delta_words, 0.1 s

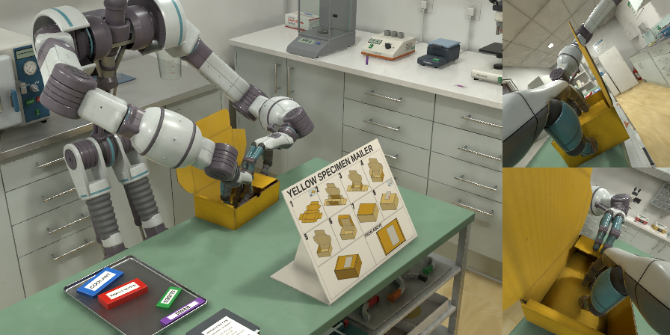R -80 1000 1865, -13 98 13, 59 -2 81, 20, tips 22 38 153, 30 78 154, 6 79 154. L -13 957 1978, -34 82 -46, 48 57 66, 63, tips 21 -17 153, 30 -100 155, 5 -102 155. Base. Camera 1905, -1 42 91, 100 2 0

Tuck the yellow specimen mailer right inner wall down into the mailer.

R down 8 tipleft 1 open 6t500500501i500500501m499513505 L right 2 down 5 near 1 tipaway 3 tipright 2 close 4t500498500i500502500m500502500 B500500500
